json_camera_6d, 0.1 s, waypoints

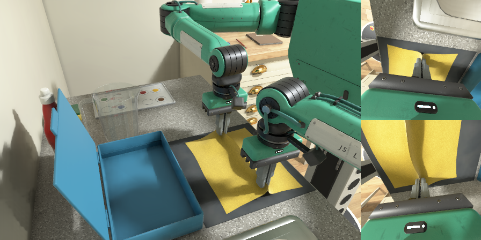R 118 28 748, 1 82 57, -95 20 -26, 4. L 187 136 590, 1 83 56, -95 19 -26, 2. Base. Camera 485, -2 -82 -57
{"right": {"position": [0.118, 0.028, 0.748], "rotation": [0.325, 0.539, -0.777, -0.946, 0.198, -0.258], "gripper": 0.004}, "left": {"position": [0.187, 0.136, 0.590], "rotation": [0.318, 0.530, -0.786, -0.948, 0.189, -0.256], "gripper": 0.002}, "base": [0.000, 0.000, 0.000]}

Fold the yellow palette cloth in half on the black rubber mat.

{"right": {"position": [0.143, -0.026, 0.721], "rotation": [0.328, 0.542, -0.774, -0.945, 0.199, -0.261], "gripper": 0.001}, "left": {"position": [0.212, 0.082, 0.564], "rotation": [0.318, 0.529, -0.787, -0.948, 0.189, -0.256], "gripper": 0.001}, "base": [0.000, 0.000, 0.001]}
